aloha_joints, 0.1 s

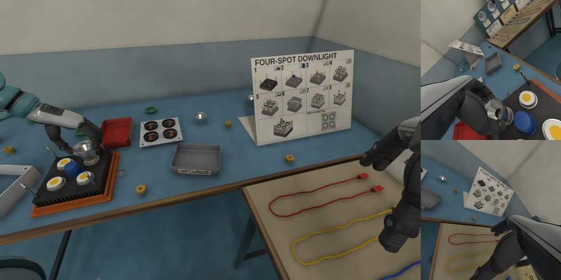R joints 119 28 -62 133 86 -115 99, 399 -93 250, 0 0 -100, 100 0 0, 96, tips 15 -12 123, 21 106 124, 4 106 125. L joints 86 115 -76 104 129 -65 -62, 349 521 101, 0 0 -100, -73 69 0, 46, tips 16 -15 124, 22 -75 125, 4 -77 125. Torso joints 179. Base. Camera 201 39 439, 67 35 -66, 46 -89 0
[1.500, 2.006, -1.326, 1.813, 2.256, -1.138, -1.090, 0.48, 0.016, -0.015, 0.124, 0.022, -0.075, 0.125, 0.004, -0.077, 0.125, 2.079, 0.496, -1.085, 2.323, 1.506, -2.012, 1.729, 1.00, 0.015, -0.012, 0.123, 0.021, 0.106, 0.124, 0.004, 0.106, 0.125, 0.179, 0.000, 0.000, 0.000]

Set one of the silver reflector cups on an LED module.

[1.500, 2.015, -1.340, 1.826, 2.257, -1.125, -1.096, 0.32, 0.015, -0.027, 0.123, 0.022, -0.069, 0.124, 0.004, -0.072, 0.124, 2.079, 0.496, -1.085, 2.323, 1.506, -2.012, 1.729, 1.00, 0.015, -0.012, 0.123, 0.021, 0.106, 0.124, 0.004, 0.106, 0.125, 0.179, 0.000, 0.000, 0.000]
